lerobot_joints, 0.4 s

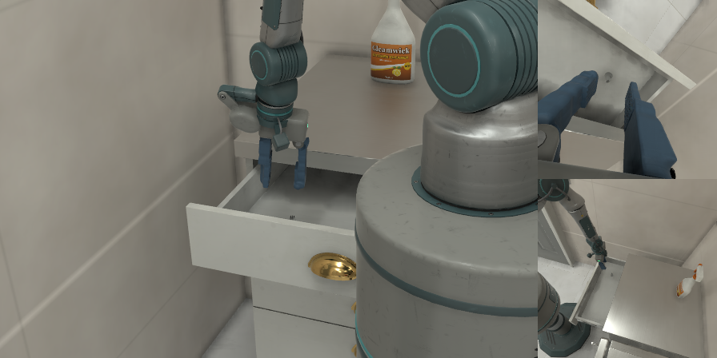R joints -11 51 115 0 2 41, 541 95 879, 20 4 -98, 48 87 13, 46. Torso joints 330. Camera -699 552 1556, 84 -31 -46, -37 -93 -5
{"j1.pos": -10.5, "j2.pos": 51.3, "j3.pos": 115.3, "j4.pos": -0.4, "j5.pos": 1.8, "j6.pos": 40.6, "grip.pos": 51, "t1.pos": 330.1}

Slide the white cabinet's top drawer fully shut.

{"j1.pos": -20.9, "j2.pos": 51.1, "j3.pos": 126.1, "j4.pos": 0.0, "j5.pos": -14.0, "j6.pos": 60.5, "grip.pos": 51, "t1.pos": 330.0}
